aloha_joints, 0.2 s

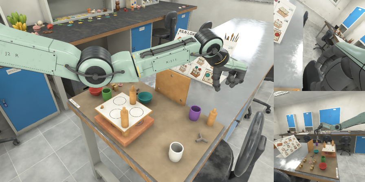R joints 30 62 43 9 -58 -12, 858 -397 249, 16 -6 -98, 93 -34 18, 41, tips 19 26 149, 31 86 151, 9 86 150, -13 48 80. Torso joints 711. Base. Camera 215 -606 645, 51 61 -60, 77 -64 0
[0.526, 1.081, 0.748, 0.151, -1.020, -0.201, 0.35, 0.019, 0.026, 0.149, 0.031, 0.086, 0.151, 0.009, 0.086, 0.150, -0.013, 0.048, 0.080, 0.711, 0.000, 0.000, 0.000]

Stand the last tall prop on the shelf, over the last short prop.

[0.526, 1.084, 0.754, 0.150, -1.028, -0.199, 0.35, 0.019, 0.026, 0.149, 0.031, 0.086, 0.151, 0.009, 0.086, 0.150, -0.013, 0.048, 0.079, 0.689, 0.000, 0.000, 0.000]
